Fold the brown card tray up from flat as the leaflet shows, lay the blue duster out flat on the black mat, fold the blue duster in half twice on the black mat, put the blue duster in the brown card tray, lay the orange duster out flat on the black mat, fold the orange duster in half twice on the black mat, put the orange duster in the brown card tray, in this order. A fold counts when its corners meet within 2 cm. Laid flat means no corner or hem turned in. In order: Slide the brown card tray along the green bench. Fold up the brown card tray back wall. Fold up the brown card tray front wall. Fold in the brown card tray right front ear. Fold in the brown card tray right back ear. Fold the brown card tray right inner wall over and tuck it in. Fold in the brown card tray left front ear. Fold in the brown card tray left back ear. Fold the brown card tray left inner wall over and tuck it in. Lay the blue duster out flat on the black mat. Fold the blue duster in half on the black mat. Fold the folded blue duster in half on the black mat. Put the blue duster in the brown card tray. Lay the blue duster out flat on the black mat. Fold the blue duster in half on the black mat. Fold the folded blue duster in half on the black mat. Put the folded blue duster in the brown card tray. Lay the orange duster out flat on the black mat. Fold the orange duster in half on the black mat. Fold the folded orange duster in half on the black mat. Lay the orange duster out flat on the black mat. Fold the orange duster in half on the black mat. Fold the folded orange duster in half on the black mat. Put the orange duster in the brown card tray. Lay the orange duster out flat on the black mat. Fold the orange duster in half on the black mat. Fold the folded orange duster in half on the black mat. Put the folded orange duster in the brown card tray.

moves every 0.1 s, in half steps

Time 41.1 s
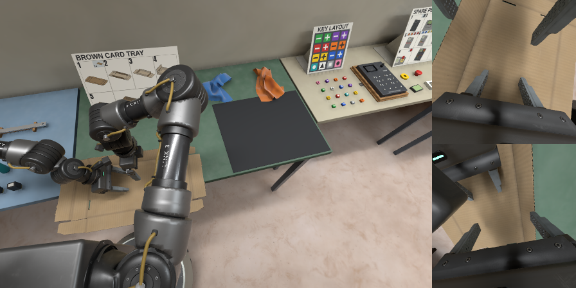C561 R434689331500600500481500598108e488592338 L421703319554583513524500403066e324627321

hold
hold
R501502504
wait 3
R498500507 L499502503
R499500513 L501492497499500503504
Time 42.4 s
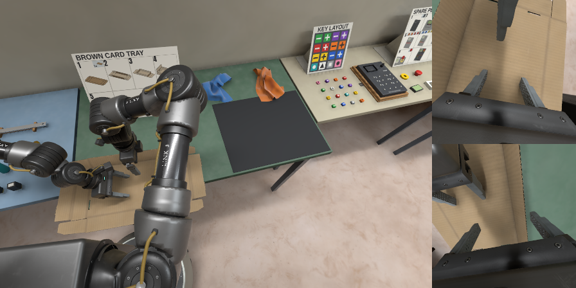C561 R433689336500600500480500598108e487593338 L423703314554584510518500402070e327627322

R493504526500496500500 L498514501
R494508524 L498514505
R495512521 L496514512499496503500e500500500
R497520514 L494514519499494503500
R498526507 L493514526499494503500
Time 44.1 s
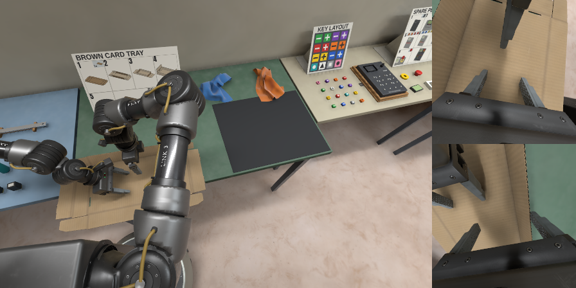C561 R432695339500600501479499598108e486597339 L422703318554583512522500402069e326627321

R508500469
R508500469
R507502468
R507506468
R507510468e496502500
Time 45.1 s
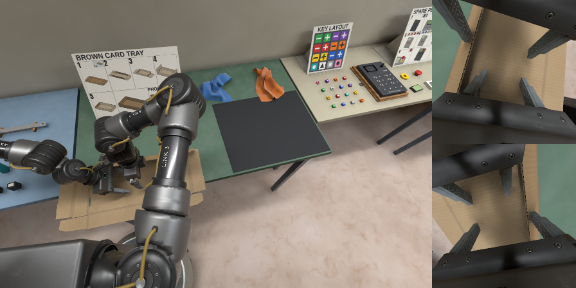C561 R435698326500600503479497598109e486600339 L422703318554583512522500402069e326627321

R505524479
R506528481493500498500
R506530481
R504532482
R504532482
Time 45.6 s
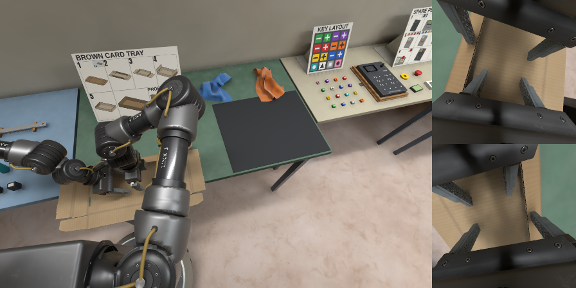C561 R435700325499600507480493598110e485602340 L422703318554583512522500402069e326627321

R505530483
hold
hold
hold
hold
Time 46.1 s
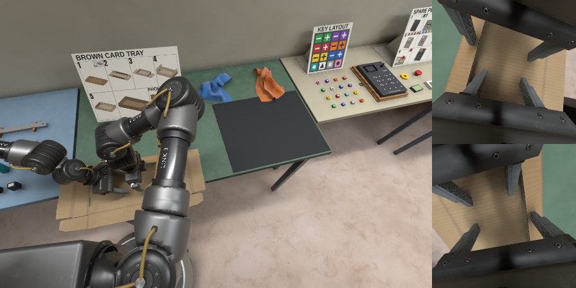C561 R435701324499600507480493598109e485602340 L422703318554583512522500402069e326627321

hold
hold
hold
hold
hold
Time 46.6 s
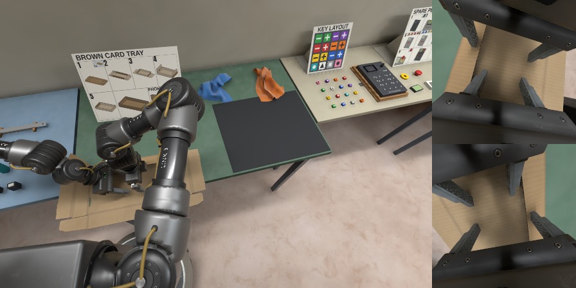C561 R435701324499600505480495598109e485603340 L422703318554583512522500402069e326627321

hold
hold
hold
hold
hold
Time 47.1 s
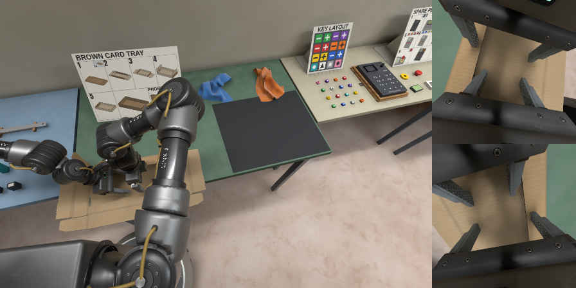C561 R435702323499600504480496598109e485603340 L422703318554583512522500402069e326627321

hold
hold
R500498500
R498484507
R498478511
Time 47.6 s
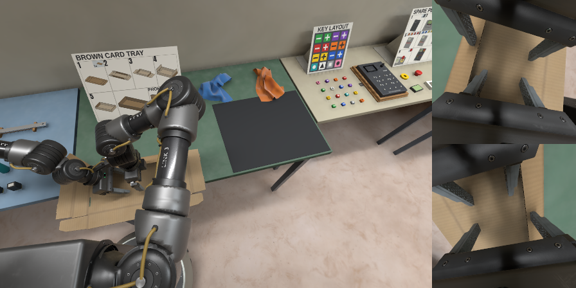C561 R435699324500600502480498598108e485602340 L422703318554583512522500402069e326627321

R497480516
R497482520
R494484525
R494488530
R493492532
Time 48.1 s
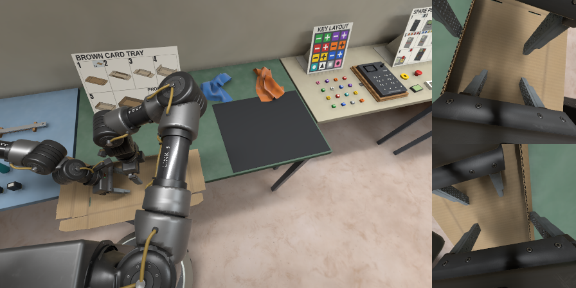C561 R434695330500600501479499598108e487598339 L422703318554583512522500402069e326627321

R493498534
R493500534e496492500
R493500534
R493492532
R494478525
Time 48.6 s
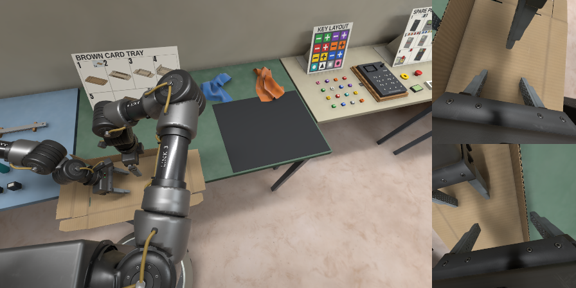C561 R432693337500600500479500598108e486596339 L422703318554583512522500402069e326627321

R498466518
R499474509
hold
hold
hold
L495514508
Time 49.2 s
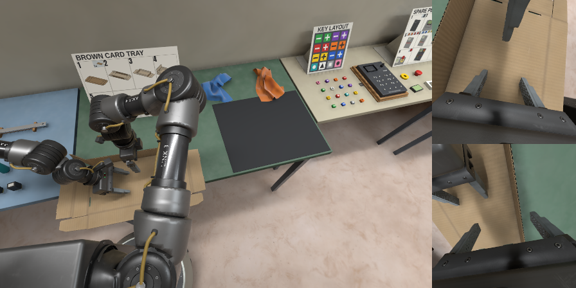C561 R432689339500600500480500598108e486593338 L422703318554583512522500402069e326627321

L494514513 B498500500
L494514517 B496500500
L494514519 B494500500
R501500502 L493514522 B492500500
L493514526 B490500500
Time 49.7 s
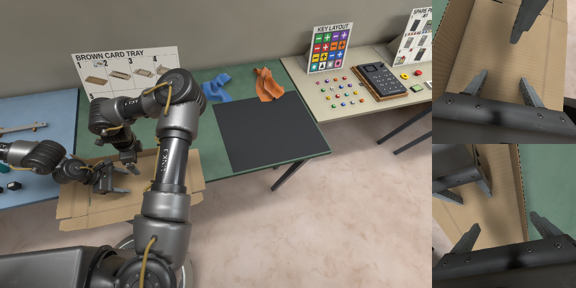C561 R432689336500600500479500598108e487593336 L422703318554583512522500402069e325627319

L492514531 B488500500
L493514532 B486500500
L492514535 B485500500
L492514537e503496501 B485500500
L492514537 B485500500
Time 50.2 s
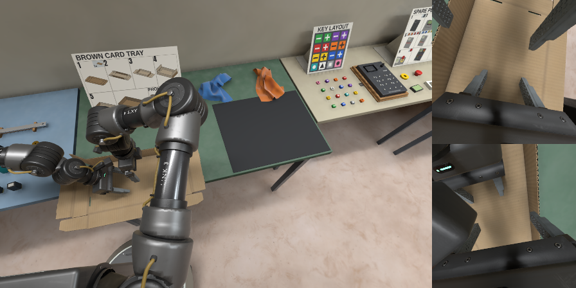C561 R433689328500600500479500598108e487593329 L422703318554583512521500402069e325626312

L492514537 B484500499
L493514539 B484500499
L492514537 B484500500
L494514536 B485500500
L493514534 B486500500
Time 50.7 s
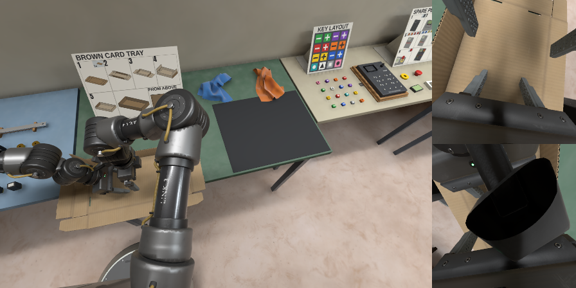C561 R434689320500600500480500598108e488593320 L422703318554583512521500402069e326625303

L495514532 B487500500
L493514528 B488500500
L494514525 B490500500
L495514521 B492500500
L495514517 B494500500
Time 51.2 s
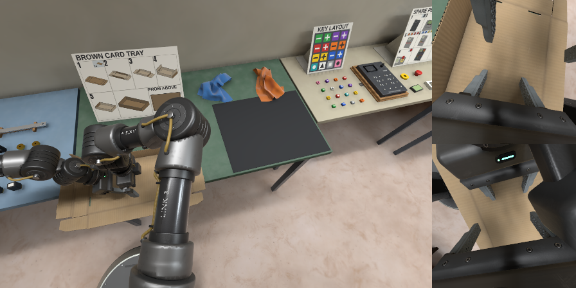C561 R435689315500600500480500598108e489593315 L422703318554583512521500402069e327624298

L496514512 B496500500
hold
hold
hold
R501500502 L499502503500500500500
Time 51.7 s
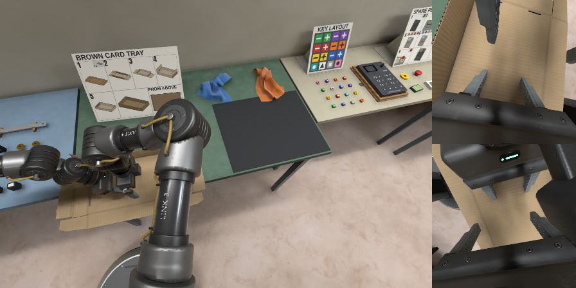C561 R435689314500600500480500598108e489593313 L422703318554583512521500402069e328624297

R501494502e500494500 L499504503e502500499
R499484503e500484500 Le504496499
R498474501e498474501 Le506494498
R500468500e498468501 Le508492497
R500464500e500464500 L500504500e507490495
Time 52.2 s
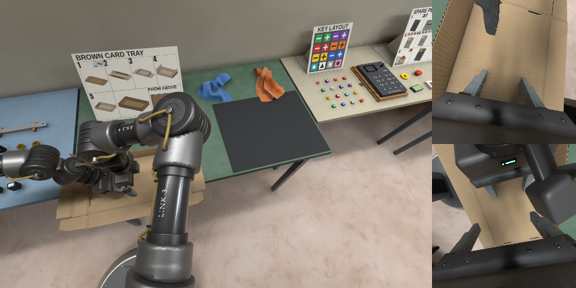C561 R435683314500600500480500598108e489588314 L422703318554583512521500402070e328623296

R500462500e500462500 Le507490495
R500464500e500462500 Le507490495
R500466500e500464500 Le507490495
R500472500e500470500 Le507492495
R500480500 L500502500
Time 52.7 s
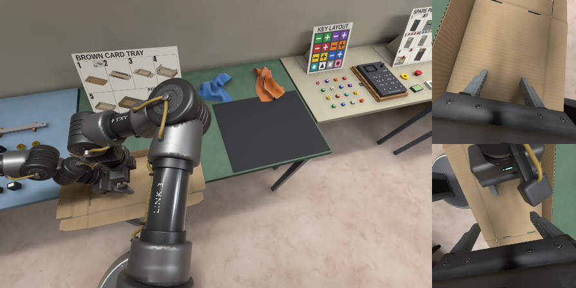C561 R435675314500600500480500598108e489579314 L422703319554583512521500402070e330620295

R501490502e500490500 Le504496499
hold
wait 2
R500500500
hold
R502504495503500501500 L500504500
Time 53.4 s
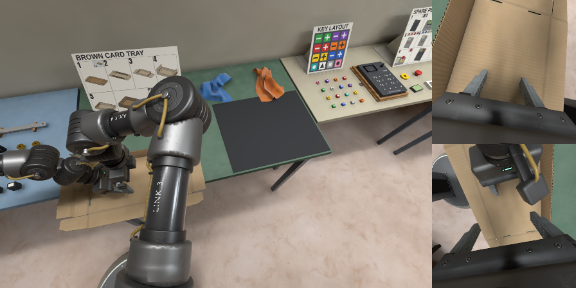C561 R435674314500600500480500598108e489578314 L422703319554583512521500402070e330619295

R507514485509500501500 L500510500
R514528467516500503500 L500514500
R520544450525500506500
R527556439532500507500
R530562436537498508500
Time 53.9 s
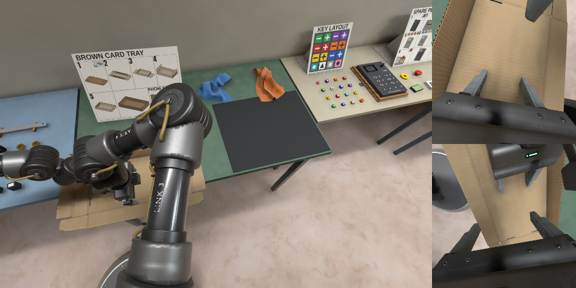C561 R439682305497599517480483596108e489584314 L422703319555583512521500402070e330620295

R525566440535498508500e418562509
R517576453532500507500e381566501
R508580476528500507500
R501570497517500505500
R498554511e505554496
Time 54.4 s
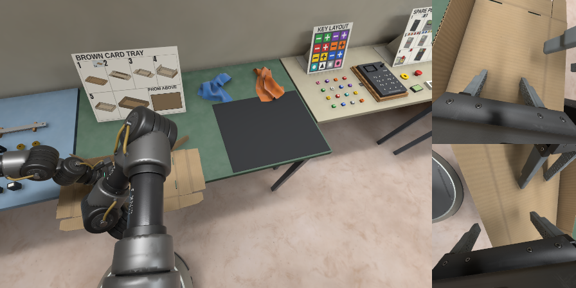C561 R442698295491591540481459589108e469602314 L422703319555583512521500402070e330620295

R499528522
R498506522
R497488516
R497476510
R497468510
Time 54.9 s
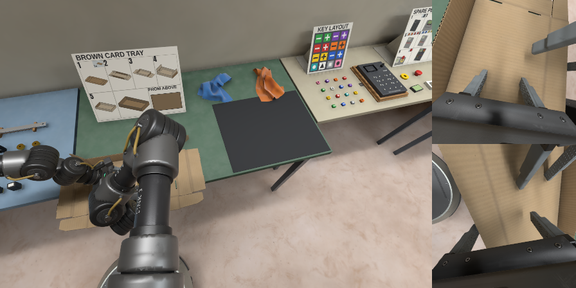C561 R442701299491591541481458589108e474603315 L422703319555583512521500402070e330619295

R495464517
R493464522 L499514498
R493464526
R490466531498500501500
R490472536496500500500e548476502
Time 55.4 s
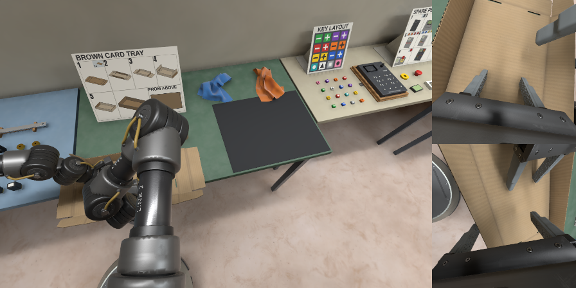C561 R441694302492591540481459589109e477594315 L422703319555583513522500402069e330619295

R491484540487500499500
R491496540477502496500
R490504542471502496500
R487508541469502497500
R487512541471502496500
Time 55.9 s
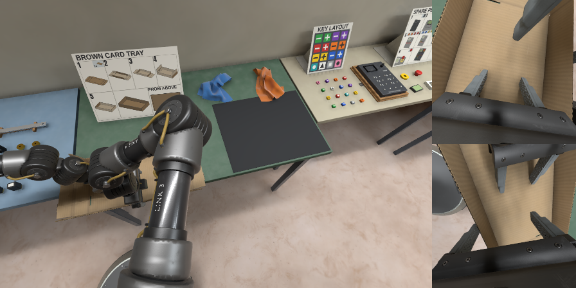C561 R440693309496598520479480596109e490592315 L422703319555583513522500402069e330620295

R489516538473500495500
R491518533475500496500
R492518531482502498500
R493516528491502499500
R494514524
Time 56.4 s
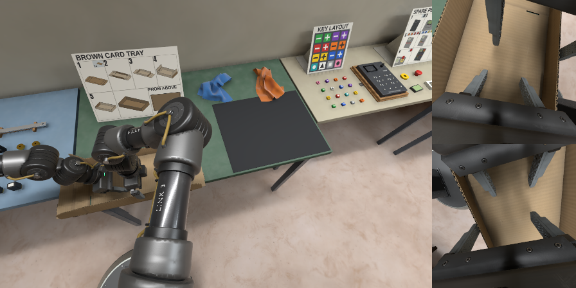C561 R438695315500600499479501598109e489594315 L422703319555583513522500402069e330620295

R495510517
hold
hold
R498506511504500500500
R496508518504498500500
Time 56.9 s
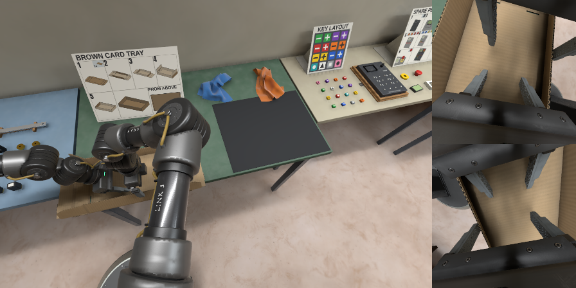C561 R437696317500600498478502598108e488594315 L422703319555583513522500402069e330620295

R495510521
R497512520
hold
R500506511503500501500
hold
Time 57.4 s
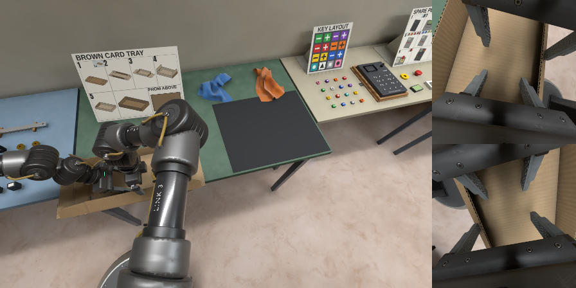C561 R437698319500600499477502597108e487595315 L422703319555583513522500402069e330620295

hold
hold
hold
hold
hold
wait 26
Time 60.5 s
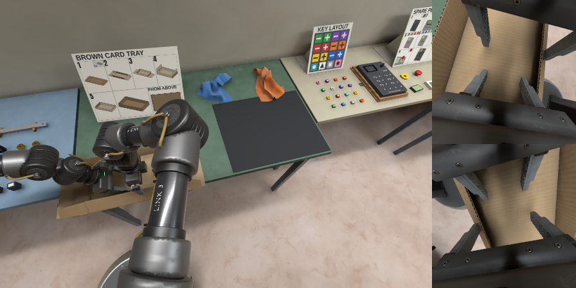C561 R437698319500600498477502597108e488595315 L422703319555583513522500403069e330620295

R503494497
R505486485
R508482476
R509486471
R509492467e508490499
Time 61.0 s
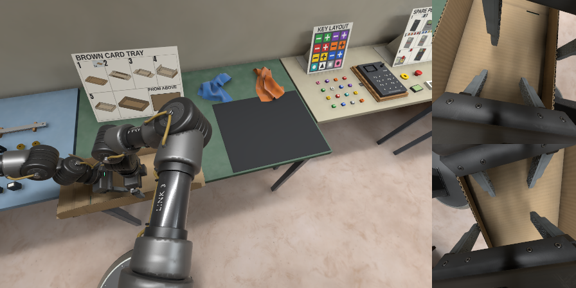C561 R438695316500600499477501597108e490594315 L422703319555583513522500403069e330620295

R510496464
R517498460
R526498456500500500482
R531492467
R535484481500500500460
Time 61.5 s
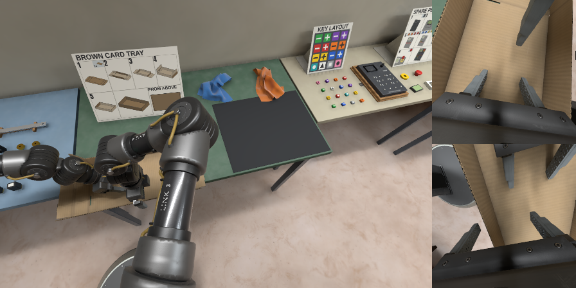C561 R443694305500600500477500597108e494593314 L422703319555583513522500402069e330620295

R545476488500500500460
R557470487500500500460
R567472484500500500460e564470483
R570478483498500501460
R572488480497500499460
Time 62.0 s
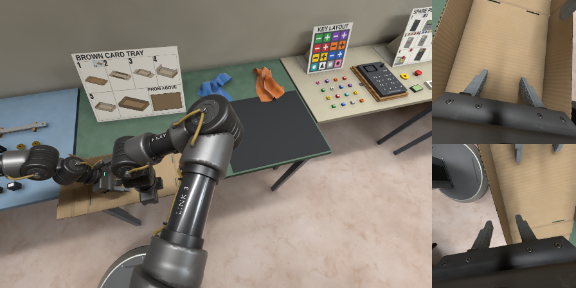C561 R457688302499600501477499597042e508587311 L422703319555583513522500402069e329620295

R574494481499500498460
R577500482499498498472
R575502485
R575506489500500500500
R574510494e575506455
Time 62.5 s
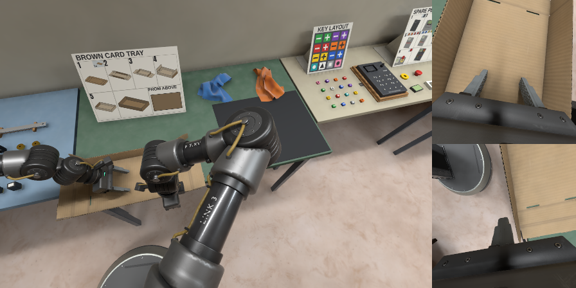C561 R475687298500600500477500597000e527587303 L422703319555583513522500402069e329620295

R574516498
R570522504e573530450
R558538508
R541554506
R521554505
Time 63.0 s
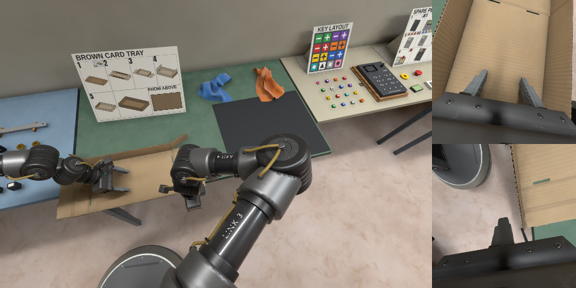C561 R490695298500600500477500597000e542594292 L422703319555583513522500402069e329620295

R507542506
R500524504
hold
R500500500
hold
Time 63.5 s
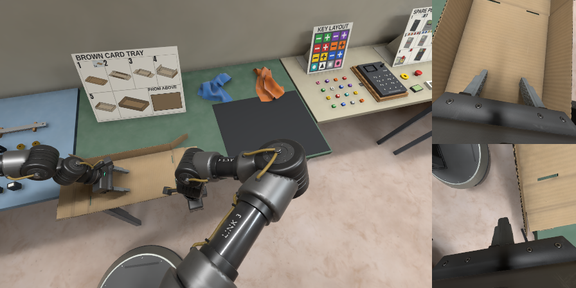C561 R491700299500600500477500597000e542598292 L422703319555583513522500402069e329620295

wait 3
R500500500
hold
R500500500
hold
hold
R498504524
R496506546
R494500558
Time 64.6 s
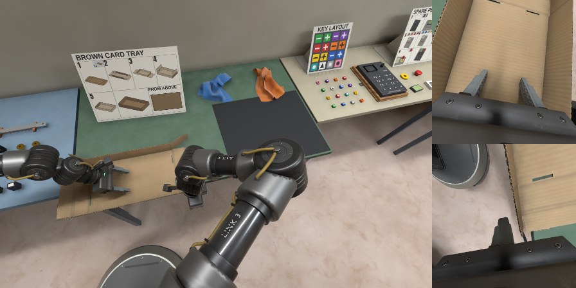C561 R491701303500600500477500597000e541598293 L422703319555583513522500402069e329620295

R492492554
R486486554
R478486557
R463488556e457486533
R453490551
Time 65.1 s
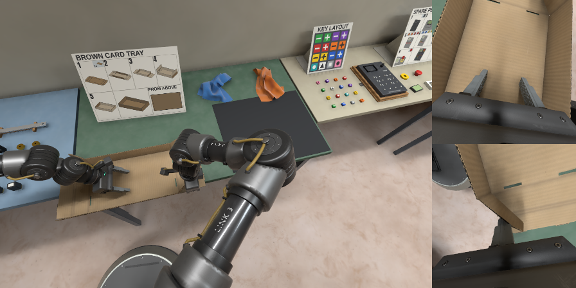C561 R486698316500600500477500597000e535596298 L422703319555583513522500402069e329620295

R438492540
R431494526
R431500508
R439502497
R446504488
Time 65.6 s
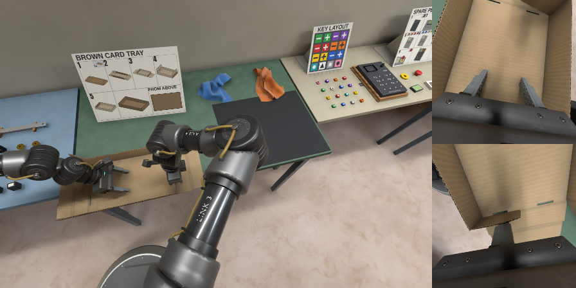C561 R471697321500600500477500597000e521596306 L422703319555583513522500402069e329620295

R454506481
R464508477
R469508475
R477506479
R486504484e487498505
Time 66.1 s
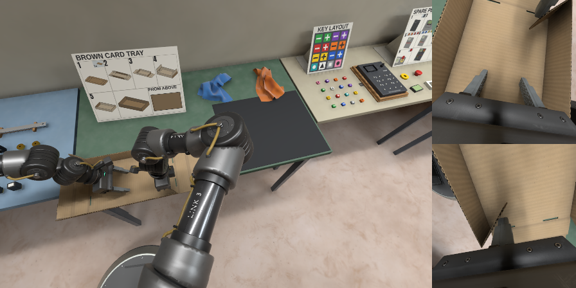C561 R462698315500600500477500597000e514599309 L422703319555583513522500402069e329620295

R493504492
hold
R500502500
hold
hold
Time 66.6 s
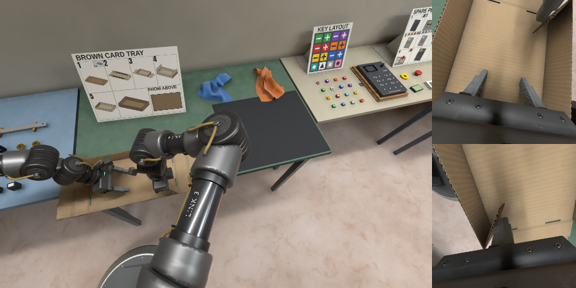C561 R461699314500600500477500597000e513598310 L422703319555583513522500402069e329620295

hold
hold
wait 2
R513498512
R526494525
R544482539
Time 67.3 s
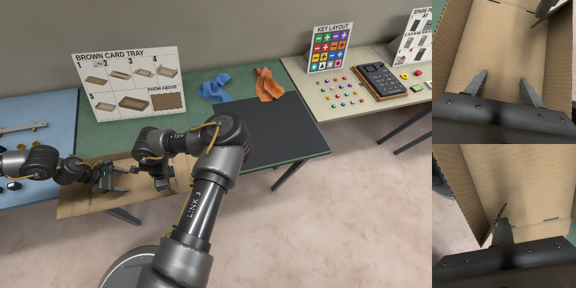C561 R463698317500600500477500597000e514597309 L422703319555583513522500402069e329620295

R554470548
R545454554
R529444555
R508450569
R497466580e468474512
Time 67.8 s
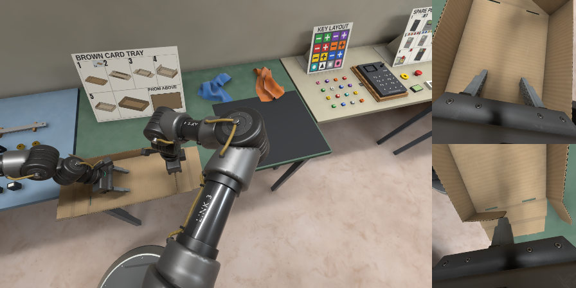C561 R472688328500600500477500597000e520590306 L422703319555583513522500402069e329620295

R489482587
R490490589
R490498589
R490502589
R488506590
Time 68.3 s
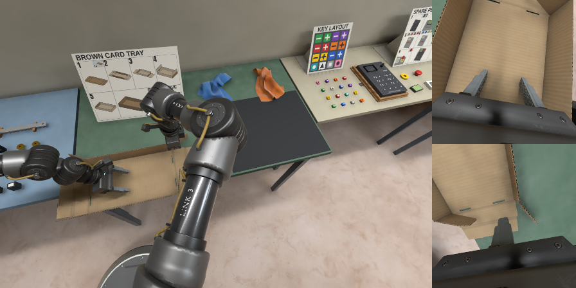C561 R469685351500600500477500597000e507589311 L422703319555583513522500402069e329620295

R488510590
R488520588e399528520
R487532580
R487554558
R493574532
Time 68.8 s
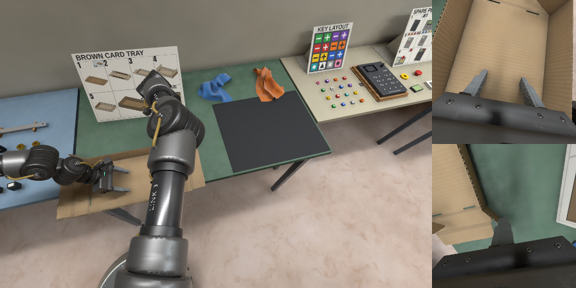C561 R466691371500600500477500597000e483598315 L422703319555583513522500402069e330619295

R499570515
R502556506e476548494
R501532502
hold
hold
